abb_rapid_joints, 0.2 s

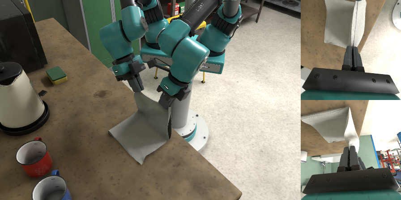R joints -16 38 90 7 36 -52, 697 -76 141, 25 46 -85, -87 49 1, 2. L joints -19 48 71 -3 55 79, 742 32 137, 10 -33 -94, -84 47 -26, 2. Camera 1312 131 679, -71 -19 -68, -26 97 0
T_ROB_R: MoveAbsJ [-15.6,37.8,89.6,6.8,36.4,-52.5], vmax, fine, tool0;
T_ROB_R: g_MoveTo 2.3;
T_ROB_L: MoveAbsJ [-19.3,48.4,71.5,-2.8,54.8,78.8], vmax, fine, tool0;
T_ROB_L: g_MoveTo 2.0;

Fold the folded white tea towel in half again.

T_ROB_R: MoveAbsJ [-13.1,42.1,80.2,9.3,43.5,-60.7], vmax, fine, tool0;
T_ROB_R: g_MoveTo 0.0;
T_ROB_L: MoveAbsJ [-19.1,52.9,63.4,-3.2,57.1,83.6], vmax, fine, tool0;
T_ROB_L: g_MoveTo 0.0;
